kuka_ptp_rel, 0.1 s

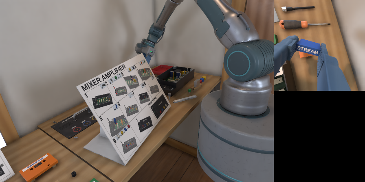R joints 26 43 90 41 54 66, 640 -158 916, 25 46 -85, 87 -49 -1, 48. Torso joints 160. Base. Camera -46 691 1282, 58 -69 -43, -78 -62 -7

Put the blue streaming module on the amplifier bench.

PTP_REL {A1 -0.15, A2 1.97, A3 0.47, A4 8.17, A5 -1.65, A6 -3.63}
GRIP(39.1)
